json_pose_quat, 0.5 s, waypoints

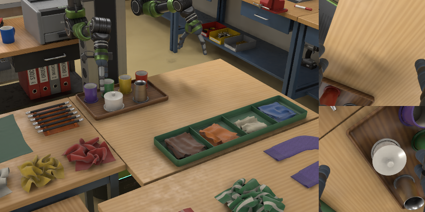R 475 -266 162, 0 0 -100, -89 45 0, 123, tips 0 -71 146, 12 69 147, -12 70 147. L 369 278 163, 0 0 -100, 91 42 0, 126, tips 0 73 146, 12 -73 147, -12 -71 147. Base. Camera 2008 -921 1003, -74 45 -50, 52 86 1
{"right": {"position": [0.475, -0.266, 0.162], "rotation": [0.001, -0.525, 0.851, 0.002], "gripper": 0.123, "thumb": [0.000, -0.071, 0.146], "index": [0.012, 0.069, 0.147], "middle": [-0.012, 0.070, 0.147]}, "left": {"position": [0.369, 0.278, 0.163], "rotation": [0.002, 0.539, 0.842, 0.000], "gripper": 0.126, "thumb": [0.000, 0.073, 0.146], "index": [0.012, -0.073, 0.147], "middle": [-0.012, -0.071, 0.147]}, "base": [0.000, 0.000, 0.000]}

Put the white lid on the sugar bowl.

{"right": {"position": [0.477, -0.356, 0.180], "rotation": [0.000, -0.448, 0.894, -0.001], "gripper": 0.126, "thumb": [0.000, -0.075, 0.146], "index": [0.012, 0.074, 0.146], "middle": [-0.012, 0.073, 0.146]}, "left": {"position": [0.370, 0.299, 0.173], "rotation": [-0.002, 0.506, 0.863, -0.001], "thumb": [0.000, 0.075, 0.146], "index": [0.012, -0.074, 0.147], "middle": [-0.012, -0.074, 0.147]}}
